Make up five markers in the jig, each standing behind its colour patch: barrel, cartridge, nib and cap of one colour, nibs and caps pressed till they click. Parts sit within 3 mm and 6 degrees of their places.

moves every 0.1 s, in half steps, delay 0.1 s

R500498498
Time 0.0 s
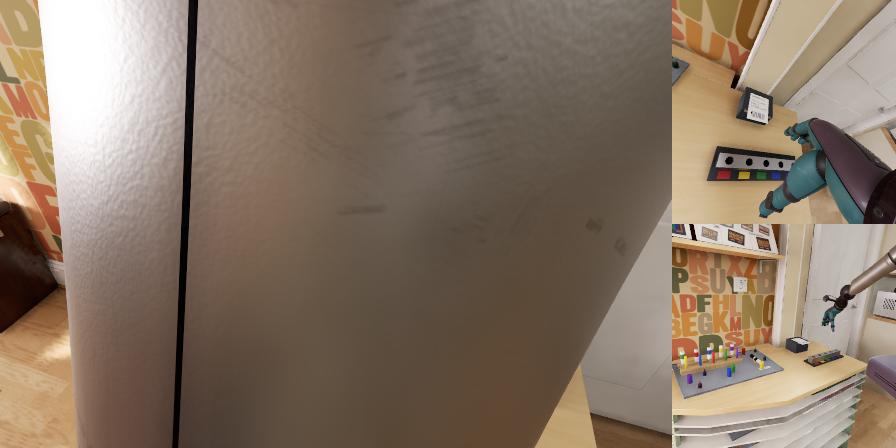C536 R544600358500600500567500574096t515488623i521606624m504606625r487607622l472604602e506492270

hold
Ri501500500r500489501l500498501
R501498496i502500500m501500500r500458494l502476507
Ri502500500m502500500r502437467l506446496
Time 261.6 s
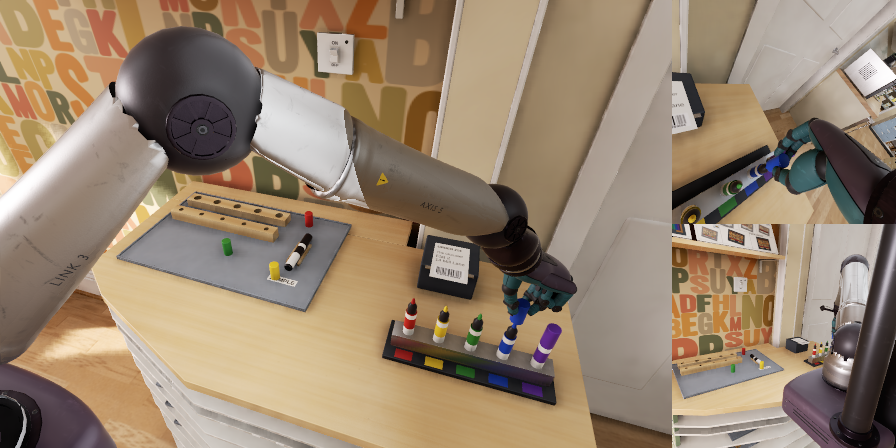C536 R576618357503600498596498528011t515533624i524559625m506559625r490542556l478542551e477524320

R498512500
R498510500i497486495m499489495r500501500
R496510499
R496512499
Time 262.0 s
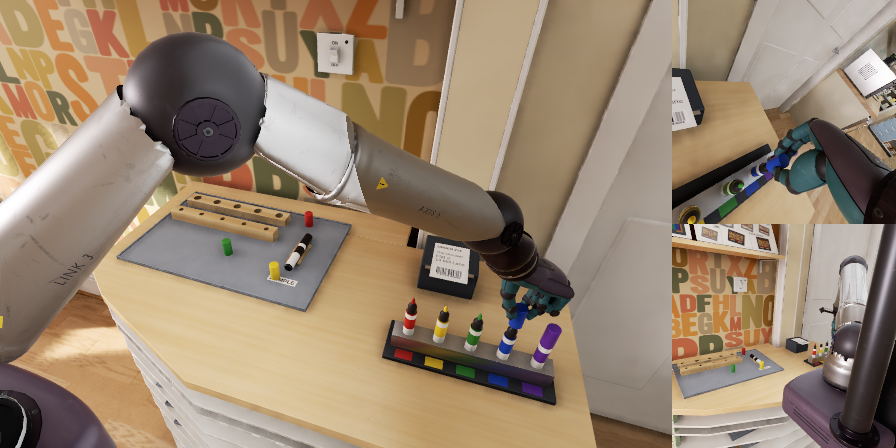C536 R576620357503600498596497528011t515533624i524559625m506559625r490542556l478542551e477525320

R498512498
R498512498
R498510498
R498510500
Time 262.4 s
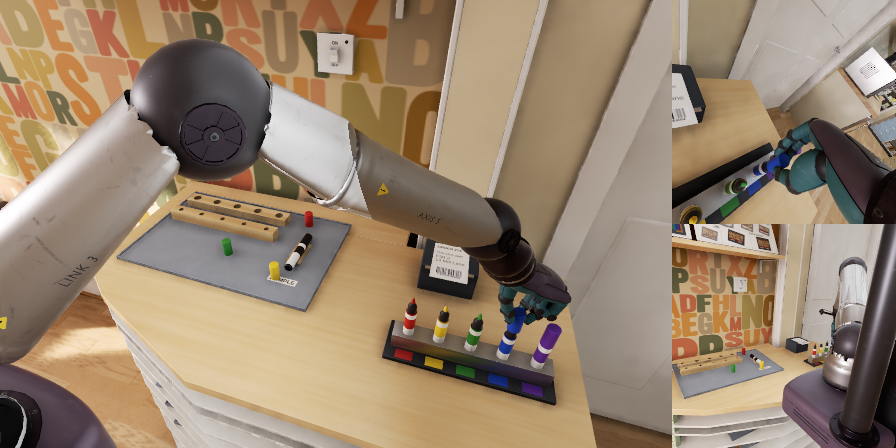C536 R576623357503600498596498528011t515533624i524559625m505559625r490543556l478542551e478526321

R498510500
R498510500
R498510498
R496510498
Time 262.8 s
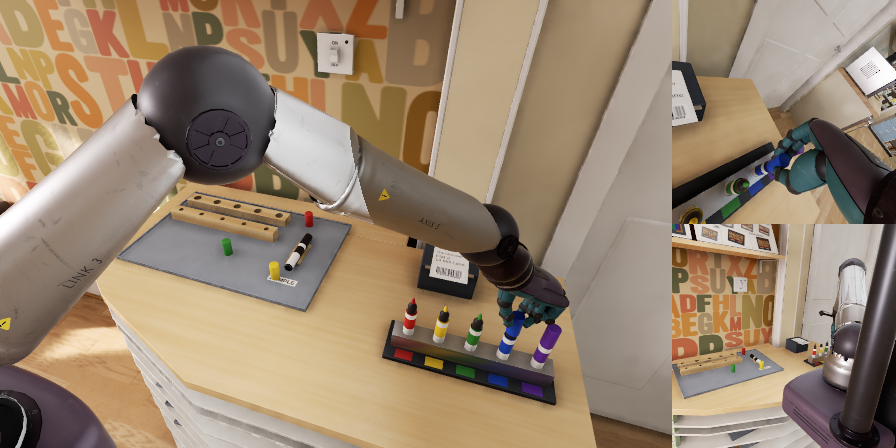C536 R576625357503600498596497528011t515533624i524559625m505559625r490543556l478542551e478527321

R496512498
R498512500
R498510500
R498514500
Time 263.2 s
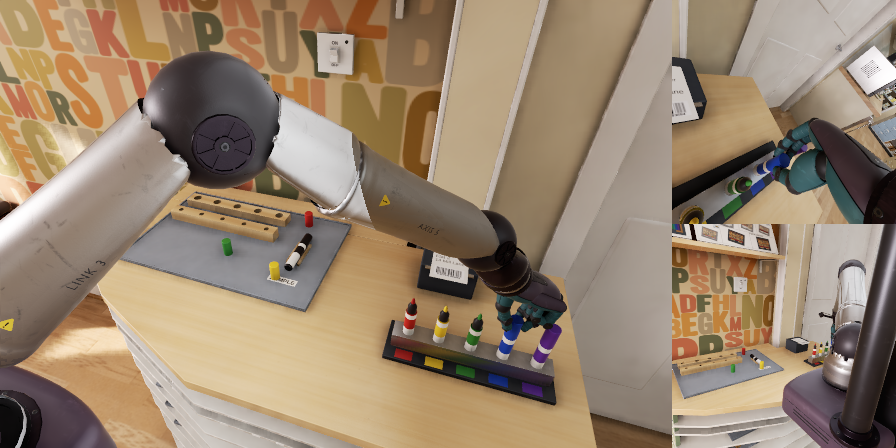C536 R576627357503600498596497528011t515533624i524559625m505559625r490543556l478542551e479528321

R496518498
R496520498i496485494
R496496498
R496496498
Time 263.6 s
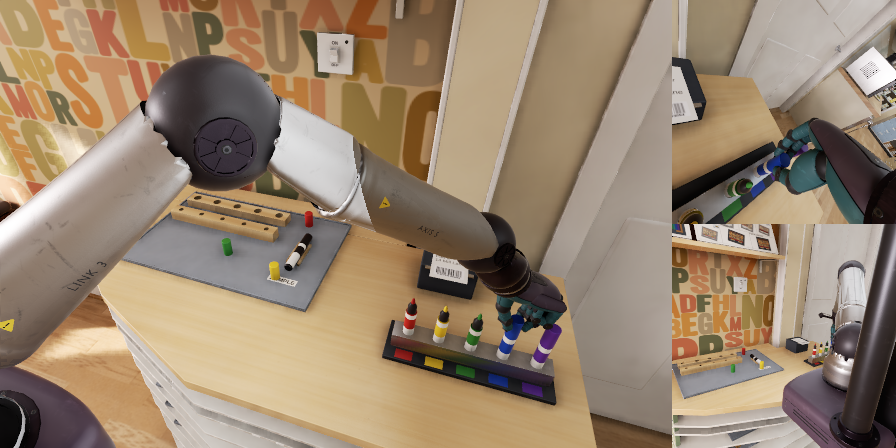C536 R576628357504600498596496528011t515533624i524559625m505559625r490543556l478542551e479529322

hold
hold
hold
hold
R496496498t502514496i499492497m500494497
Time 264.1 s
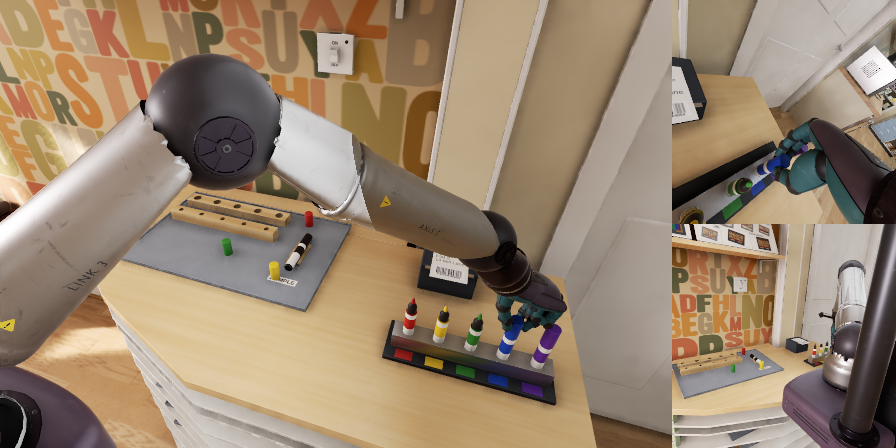C536 R576627357503600498596497528011t515533624i523560625m505559625r490543556l478542551e479528322

R496490498t500501500i500499500m500499500
R496474498t500498500i500502500m500502500
R494456501t500497500i499504500m500504500
R476442511502498500500t500492500i500509500m500510500r500499502l500499501
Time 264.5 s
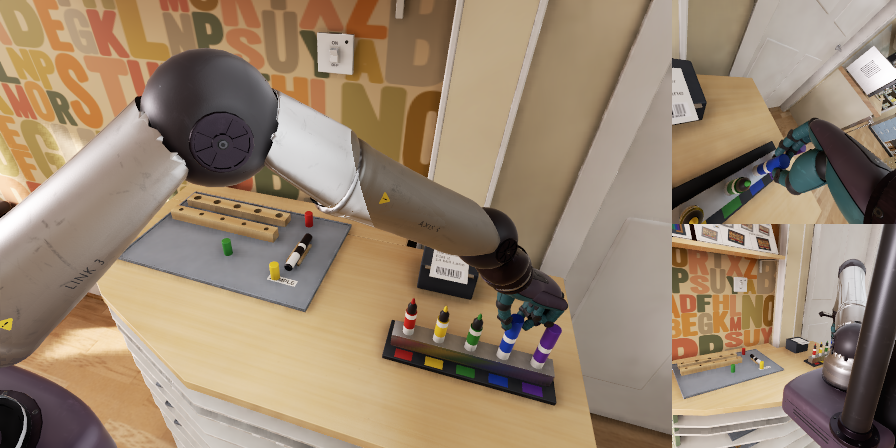C536 R576624357503600498596497528017t514530624i523562626m505562625r490543556l478542551e478526321

R453438524500494500500t500487500i500514500m501514500l500498504
R422456540500490500500t501491500i501510500m501510500r500498506l501497504
R399482552500486500500i501504500r500499504l501499505
R385504560500484502500
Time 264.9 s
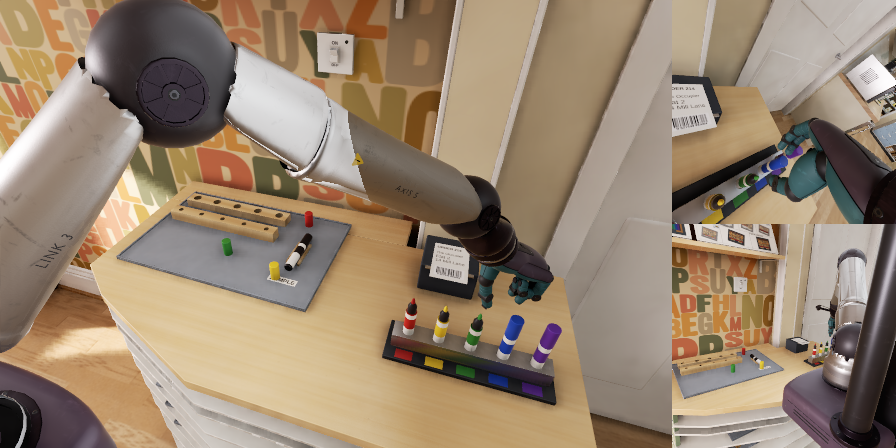C536 R564616364503600499595497533040t515519624i523574626m506574625r490541561l479539555e470517322

R381514561500484502500r500500502l500500503
R381518561500484502500
R381518561500484502500r500500502l500500502
R381518561500484502500t500501500r500500502
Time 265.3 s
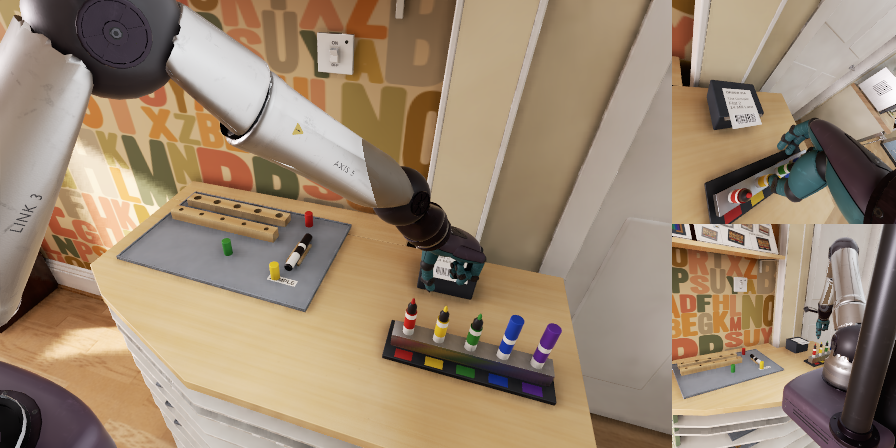C536 R544619375503600499591498542040t515519624i524574626m506574625r490541563l478539558e459511329

R381518561500484502500r500500502
R381518561500484502500
R381518563502484500500r500499501
R381518561502484500500
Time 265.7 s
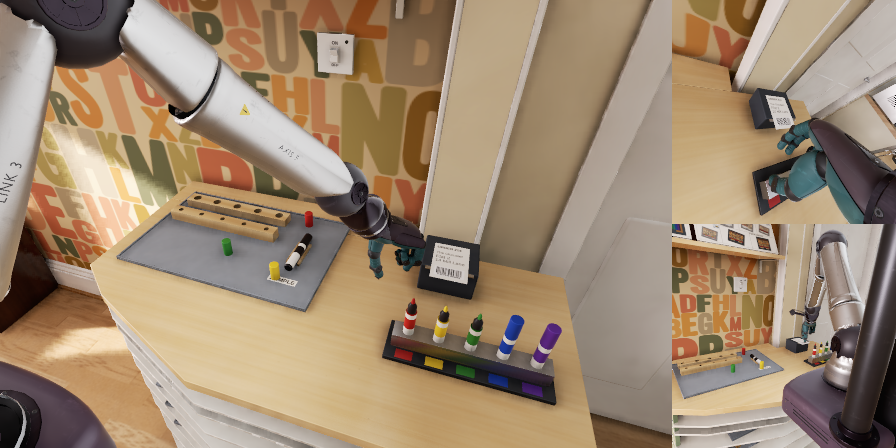C536 R523623387502600499586498551039t515520624i524574626m506574625r490541565l478539559e448508336

R381520561500484502500
R383520562500484502500
R383520562500484502500
R381520561500484500500
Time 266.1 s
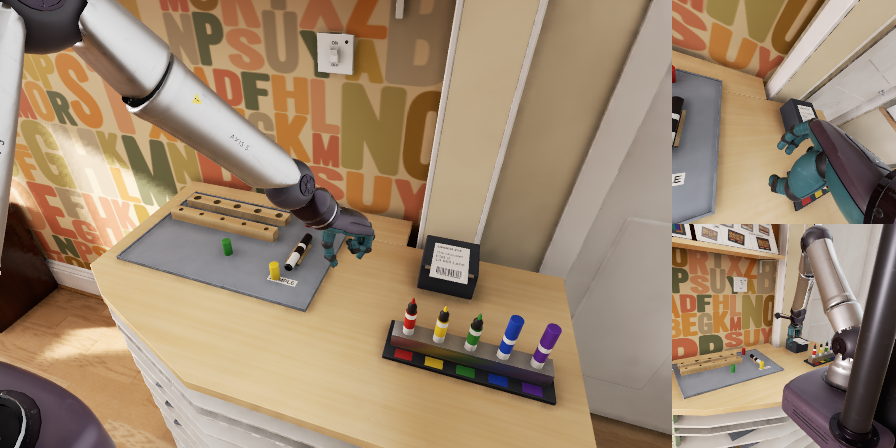C536 R502626399502600500581499559039t515520624i524574626m506574625r490540566l478539559e435508344

R381518561500484500500
R381518561500484502500
R383518562502486502500
R385520560500486502500
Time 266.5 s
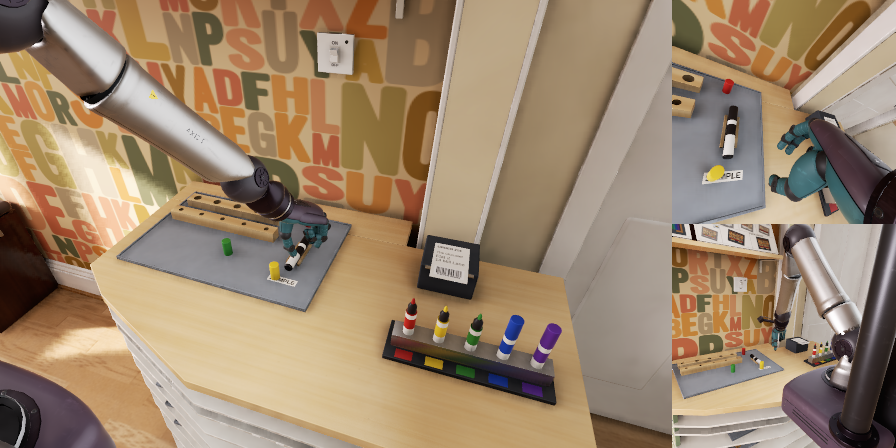C536 R481630411501600500575499567039t515520624i524574626m506574625r490540566l478539559e421510351

R383520562500484500500
R383518562500484500500
R383518562502484500500
R383518562502484502500
